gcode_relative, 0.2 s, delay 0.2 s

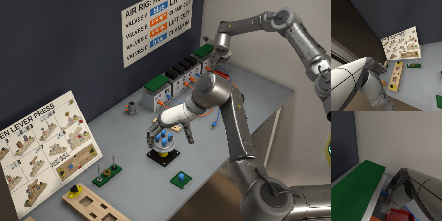R 374 -894 44, 28 -16 -95, -70 -71 -9, 1, tips 18 39 121, 19 62 123, 7 49 68, -11 47 60. L 674 -31 355, 0 0 -100, -100 0 0, 104, tips 9 10 133, 25 -112 135, 6 -113 135, -11 -113 131. Base. Camera 775 931 1276, -6 -76 -64, -100 6 3

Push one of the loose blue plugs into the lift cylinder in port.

T1 G91 G1 X-4.7 Y4.7 Z4.6 A0.0 B0.0 C0.0 S8.2
T1 M100 (thumb) -1.1 -5.3 1.0
T1 M100 (index) -1.4 6.3 0.4
T1 M100 (ring) 0.0 -1.1 1.0
